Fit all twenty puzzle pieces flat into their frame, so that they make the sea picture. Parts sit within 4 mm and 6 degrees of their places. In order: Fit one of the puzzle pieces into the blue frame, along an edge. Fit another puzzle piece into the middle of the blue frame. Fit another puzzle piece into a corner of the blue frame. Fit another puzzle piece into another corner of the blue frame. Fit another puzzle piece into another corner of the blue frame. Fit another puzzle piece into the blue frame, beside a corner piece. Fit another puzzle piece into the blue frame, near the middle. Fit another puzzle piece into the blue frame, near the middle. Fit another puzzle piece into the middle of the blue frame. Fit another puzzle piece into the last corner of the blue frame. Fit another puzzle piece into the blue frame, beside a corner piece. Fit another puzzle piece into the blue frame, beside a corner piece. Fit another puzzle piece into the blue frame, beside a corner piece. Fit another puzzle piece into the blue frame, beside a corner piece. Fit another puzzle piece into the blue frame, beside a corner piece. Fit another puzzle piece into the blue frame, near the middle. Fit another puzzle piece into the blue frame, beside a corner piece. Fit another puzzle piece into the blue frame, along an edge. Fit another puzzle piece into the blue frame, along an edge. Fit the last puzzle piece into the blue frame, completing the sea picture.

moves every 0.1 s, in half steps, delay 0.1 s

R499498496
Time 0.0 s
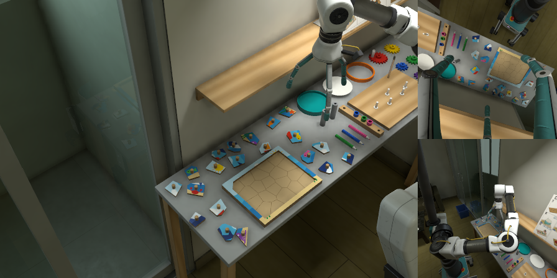C547 R573739515500600500415500447175t500404700i583548700m417548700e651705528

R499494496
R501488496e506494498
R501476496e507482494
R501464496e505470490
R500454494502500501500e509460487
R500448494e508452485
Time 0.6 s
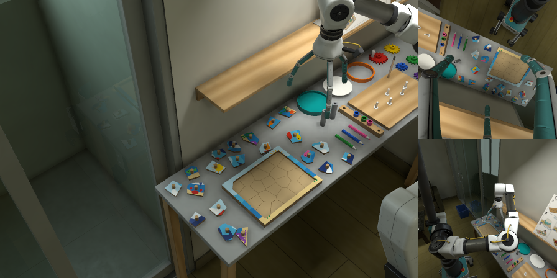C547 R573735515500600500415500447175t500404700i583548700m417548700e652700526

R499438496e508442483
R499428496e505436482
R499428496e503434482
R499432496e504436484
R499438498e506438486
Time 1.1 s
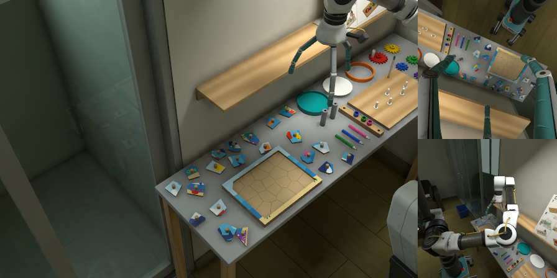C547 R573722514499600501415500447175t500404700i583548700m417548700e652687522

R499440498e505442488
R499442498e504444491
R499442498e505444490
R499440496e505442490
R499444496500500500500e504444491
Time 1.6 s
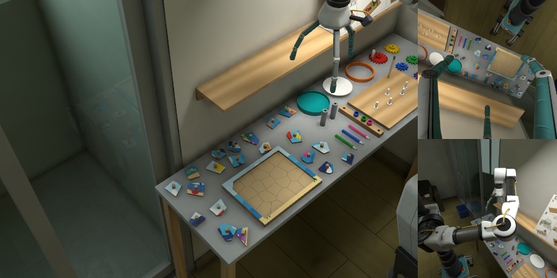C547 R573710515500600501415500447175t500404700i583548700m417548700e653674520

R498450499e502452493
R498452499e503454495
R499446498e503450495
R499446496e505448494
R499450496e503452497
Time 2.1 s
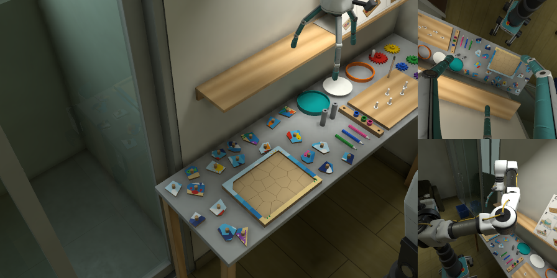C547 R573699515500600500415500447175t500404700i583548700m417548700e653664518

R499450496e503450497
R499442498e503446497
R499440498e503444497
R499440496e501446498
R499444496e501448498
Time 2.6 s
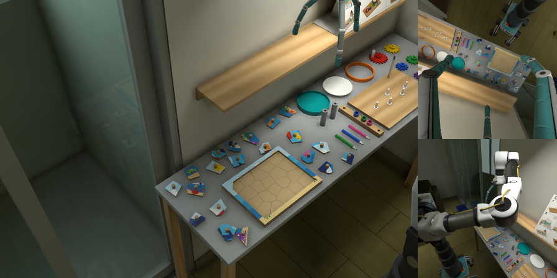C547 R573688515500600500415500447175t500404700i583548700m417548700e653652518

R497450497e502452499
R499448496e502450499
R499446496e502450499
R499446496e502450499
R499448496499500498500e502452499
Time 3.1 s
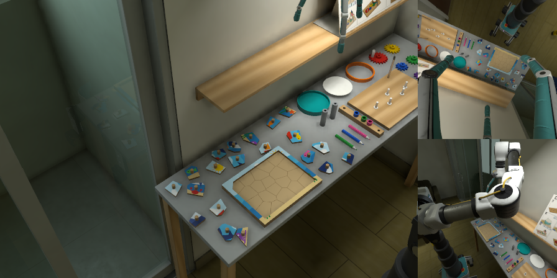C547 R573677515500600500415500447175t500404700i583548700m417548700e653642517

R499448496e502452501
R499452496e504454501
R499458496500500500500e507458502
R499468496e507468502
R499478496
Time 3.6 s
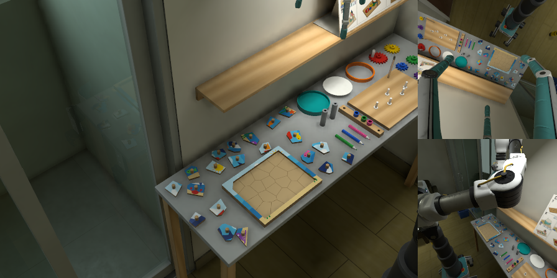C547 R573668515500600500415500447175t500404700i583548700m417548700e653632517

hold
hold
hold
B501502501
B504510503
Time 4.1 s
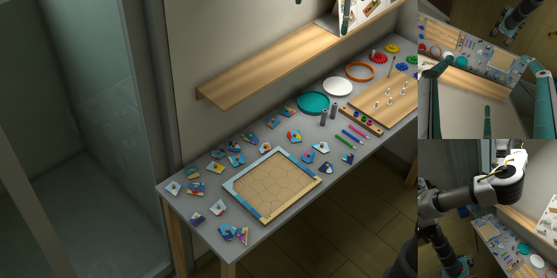C547 R573666515500600500415500447175t500404700i583548700m417548700e653631517

B508523507
B512536510
B515546514
R481496487 B518554517
B520559518
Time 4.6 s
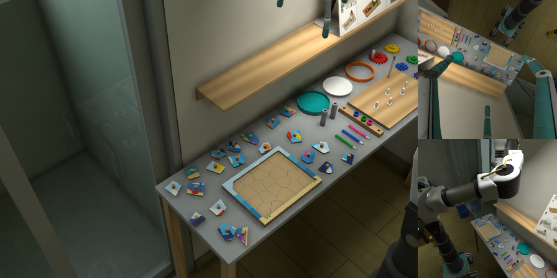C547 R552666510500600500417500444175t500404700i583548700m417548700e625630513

B521560518
B521559519
B519556518
B517550516
B514541513
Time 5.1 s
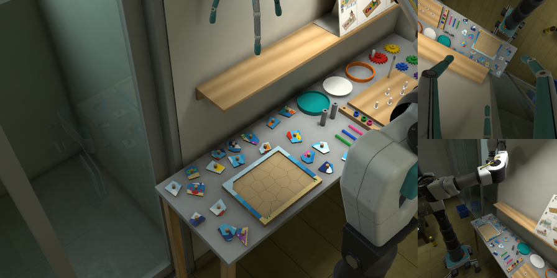C547 R511666496501600500421501439175t500404700i583548700m417548700e588631506

B511531510
B507519506
hold
hold
hold
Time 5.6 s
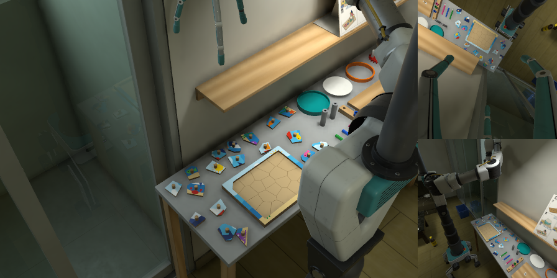C547 R496666490501600500422501437175t500404700i583548700m417548700e578631504

hold
hold
hold
hold
hold
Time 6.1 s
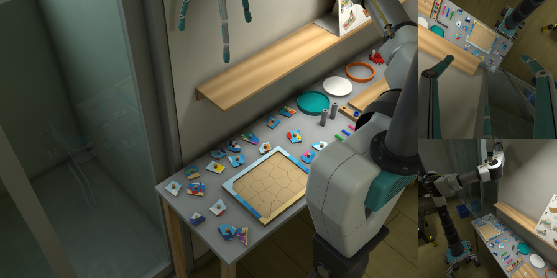C547 R498666492500600500422500437175t500404700i583548700m417548700e577631503

hold
hold
R506502498497498503500t500501500i499500500m501500500
R515510502493496506500t500507500i494497500m506497500e534510509
R536528510480488516500t500512500i490494500m510494500e575538520
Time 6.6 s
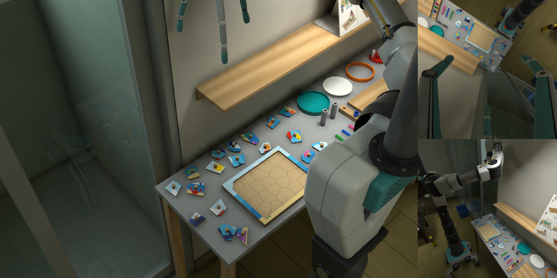C547 R498666491500600499423499437175t500405700i582548700m418548700e579632504

R560548520466482527500t500511500i490494500m510494500
R591572525452472543500t500511500i491494500m509494500
R612590526447468559500t500511500i491494500m509494500
R619604513452466570500t500511500i491495500m509495500
R609608495464468575500t500511500i490495500m510495500
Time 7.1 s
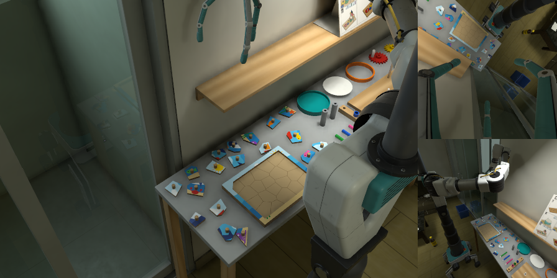C547 R511679494477593470439462430138t500425700i566538700m434537700e614654507

R579610471479470577500t500511500i490495500m510495500
R545610454489474576500t500511500i490494500m510494500
R502616437497480574500t500511500i490494500m510494500
R468618426501488575500t500511500i490494500m510494500
R439620420503500574500t500511500i490494500m510494500
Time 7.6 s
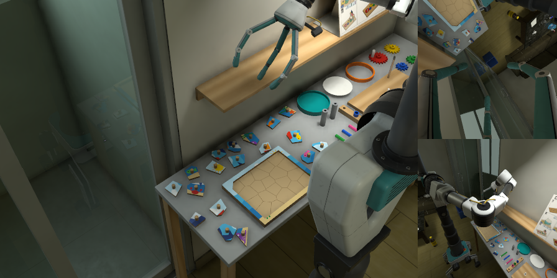C547 R521701486442564450484431429102t500443700i550529700m450529700e648670492

R421618421502512570500t500512500i490494500m510494500
R415608431502526562500t500512500i490494500m510494500
R415600444499538552500t500512500i490494500m510494500
R418594462496550543500t500512500i489494500m511494500
R424594476493562533500t500512500i489494500m511494500
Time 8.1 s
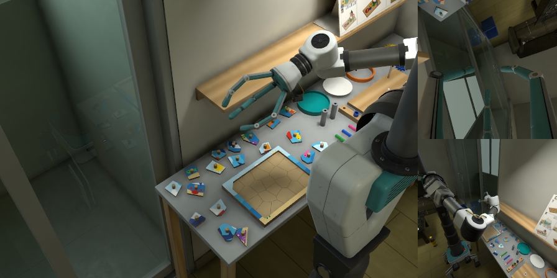C547 R504721472414531460508430429065t500462700i534520700m466520700e653688483

R433598493487572520500t500513500i489494500m511494500
R445606504481578508500t500513500i489494500m511494500
R459616510476582495500t500506500i490494500m510494500
R470626511472580481500t500505500i495497500m505497500
R482634501466576470500t500503499i498498499m502498499
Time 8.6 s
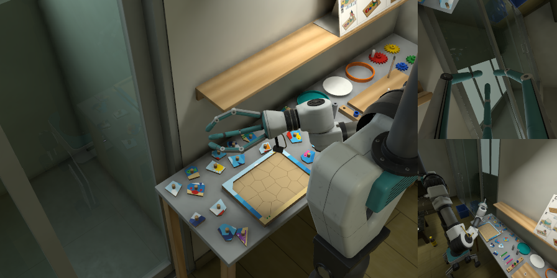C547 R491742475402520504481423440027t500480700i517510700m483510700e649721457

R488640487460568462500t500510497i491495496m509495496
R494642464455560453500t500501500i499499500m501499500
R499640440451548446500
R502630416449536440500
R506620394447524434500
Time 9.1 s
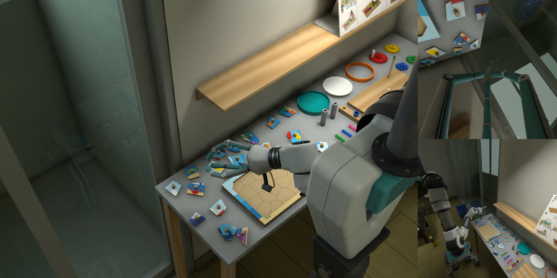C547 R491774472422553533439423481021t500483699i515508699m485508699e635736445

R511598382448512430500
R519576373451500425500
R537554385457488419500
R555534405465478415500
R568528440474474418500
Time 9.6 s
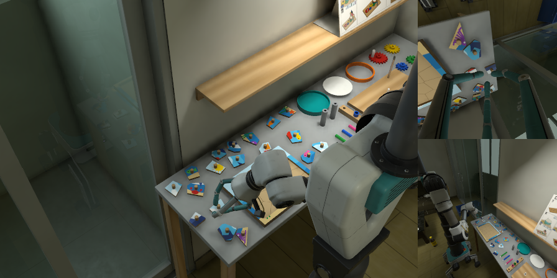C547 R498795447461592511408461504022t500483700i515508700m485508700e612742446

R571532479484476430500
R557536504492482450500
R538534510498490471500
R518522505
hold
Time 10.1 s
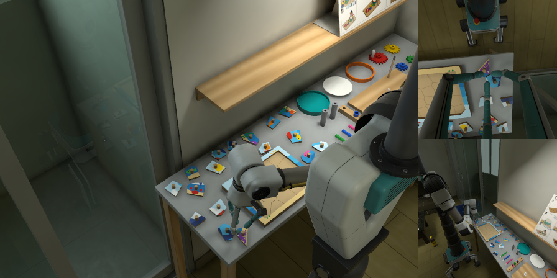C547 R512802443499600500400499493022t500483700i515508700m485508700e603742450

R500504500499500498500
R500500500
hold
hold
hold
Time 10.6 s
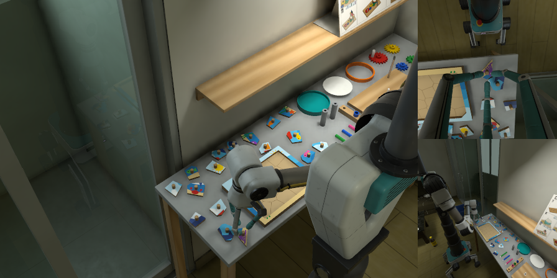C547 R512803443500600500400500493022t500483700i515508700m485508700e602742451

hold
R499498496
R498496494
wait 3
R499500498
R499508498502494499500
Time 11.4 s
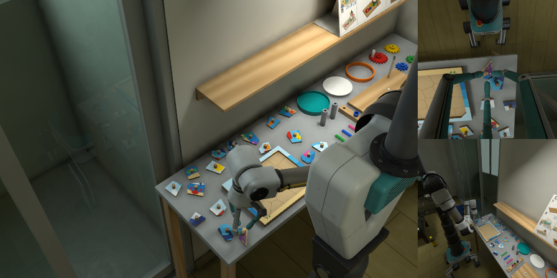C547 R512803443500600500400500493022t500483700i515508700m485508700e602742450

R499518498502488499500
R499528498502488499500
R500532500500490500500t500503500i497499500m503499500
R499530498t500505500i495498500m505498500
R499522498t500505500
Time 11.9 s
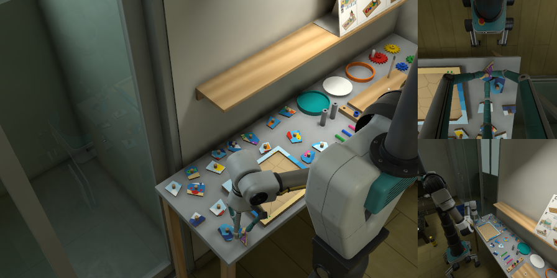C547 R512809443500600500401500486016t500486700i513507700m487507700e602742451

Rt500505500i496497500m504497500
Rt500505500i496497500m504497500
R499500498t500505500i495497500m504497500
R499498498t500503498i496498498m504498498
R499484498t500507497i491495496m509495496
R501468498t500511495i486492493m514492493
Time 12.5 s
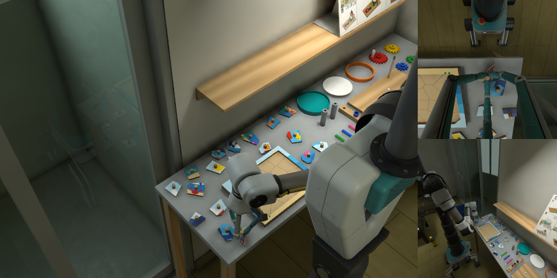C547 R512810443500600500401500486009t500490700i509505700m490505700e602742451

R504446501500504500500
R512436507500510500500
R530444525500524500500
R552462543502540499500
R579482562501560498500
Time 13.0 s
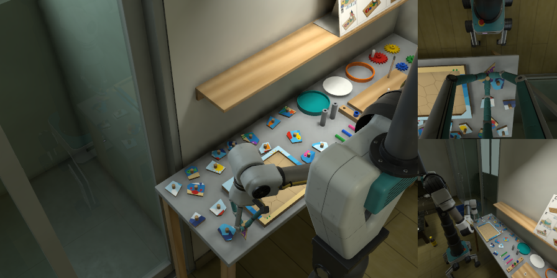C547 R515800445500600500400500494007t500491699i509505699m491505699e606741452

R595492576500574500500
R603498582500580500500
R601500581500578500500
R582510568501564498500
R560520549501548498500
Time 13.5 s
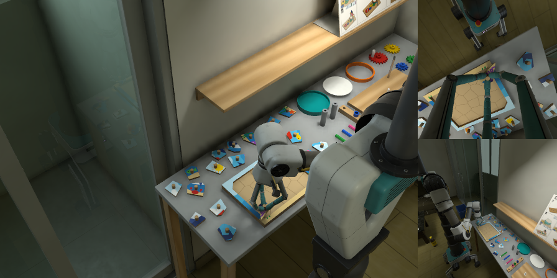C547 R534799461500600499410500543007t500491699i509505699m491505699e625739448

R533526528502528499500
R516524512502514499500
R505516503
hold
hold
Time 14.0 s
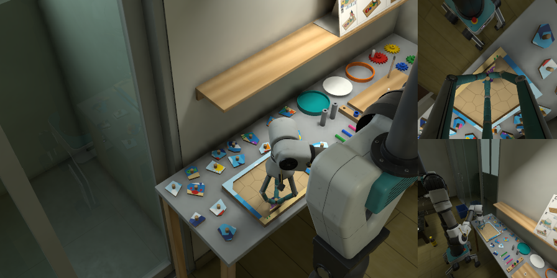C547 R540804467500600500419500558007t500491699i509505699m491505699e628738446

hold
hold
R502500499502498501500
R504502499503494503500
R504504499
R503504497
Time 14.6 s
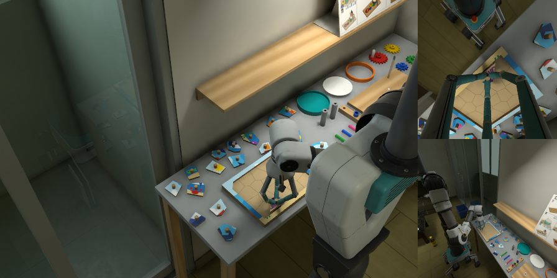C547 R540804467499600501417499556007t500491699i509505699m491505699e630738446

R501506498
R499508498
R499510498
R499510496
R501510496
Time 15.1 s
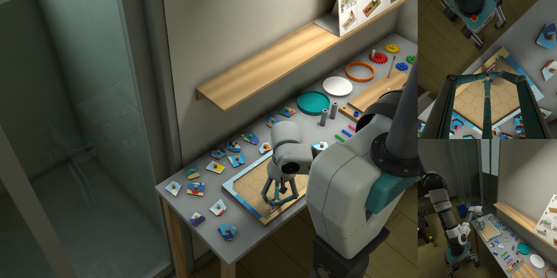C547 R541806467499600501417498556007t500491699i509505699m491505699e630738446

hold
R501504496
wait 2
Rt500507498i489494496m511494496
R499502498t500502500i496498499m504498499
Rt500499500i501500500m499500500
Rt500499500i501501500m499501500
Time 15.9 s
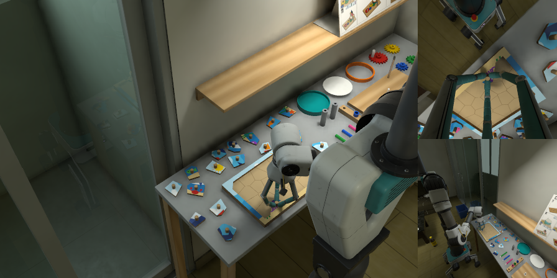C547 R541808467499600501417498556009t500490699i509506699m490506699e630738445

R499500498t500498500i502501500m498501500
R499496498t500498500i502501500m498501500
R499490498t500494500i505503500m496503500
R501480498m496502500
R504470501500498500500t500496500
R512466507500496500500
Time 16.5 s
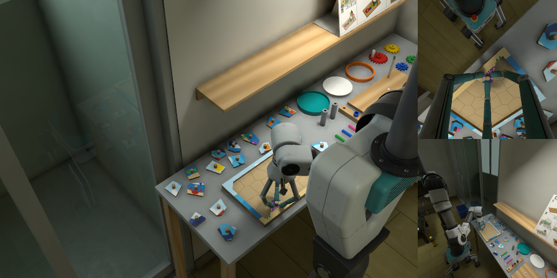C547 R541806467499600501417498556021t500484699i515509699m485508699e630738446

R534472523500488500500
R557480539500480500500
R586490560500468500500
R605494573500462500500
R618498582499458498500
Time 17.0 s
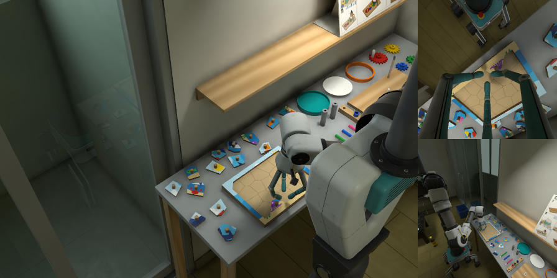C547 R551802474498600501411498545022t500483699i515509699m485509699e643728452

R623496587499456498500
R626496588499456498500
R624496589500454500500
R623496587502454499500
R623496587502454499500
